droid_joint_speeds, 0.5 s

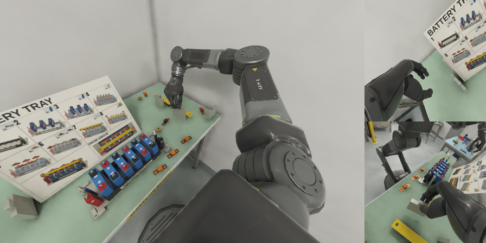R joints 110 54 -120 67 139 -97 -98, 439 -374 126, -19 -7 -98, -34 94 0, 7, tips 15 36 124, 23 58 125, 5 58 125, -10 40 59, -21 39 53. L joints 76 74 -52 118 72 -83 40, 456 339 217, 0 0 -100, -100 0 0, 36, tips 15 -21 124, 24 -72 125, 6 -72 126, -10 -40 66, -21 -39 59. Torso joints 263. Base. Head -42 45. Camera 85 -55 531, 48 -47 -74, -67 -74 4

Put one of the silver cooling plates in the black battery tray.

[0.28, -0.01, 0.08, 0.61, 0.15, 0.34, 0.74, 1.00, 0.000, -0.002, 0.002, 0.000, 0.000, 0.000, 0.000, 0.000, 0.000, -0.002, 0.003, -0.004, -0.001, 0.002, -0.003, -0.01, 0.00, 0.00, 0.00, -0.01, 0.01, 0.00, 0.63, 0.000, 0.000, 0.000, 0.000, 0.000, 0.000, 0.000, 0.000, 0.000, 0.000, 0.000, 0.000, 0.000, 0.000, 0.000, 0.003, 0.000, 0.000, 0.000, 0.00, 0.00]
